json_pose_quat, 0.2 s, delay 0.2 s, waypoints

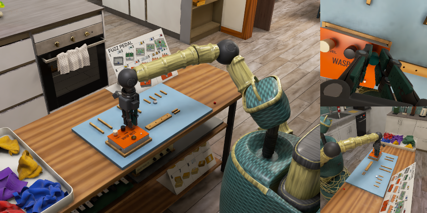R 639 204 94, 0 0 -100, 4 -100 0, 18. Base. Camera -418 999 1080, 60 -56 -57, -68 -73 0
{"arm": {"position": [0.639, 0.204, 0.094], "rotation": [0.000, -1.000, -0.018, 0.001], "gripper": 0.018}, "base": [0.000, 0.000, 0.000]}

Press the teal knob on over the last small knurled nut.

{"arm": {"position": [0.640, 0.205, 0.092], "rotation": [0.001, -1.000, -0.019, -0.001], "gripper": 0.032}}
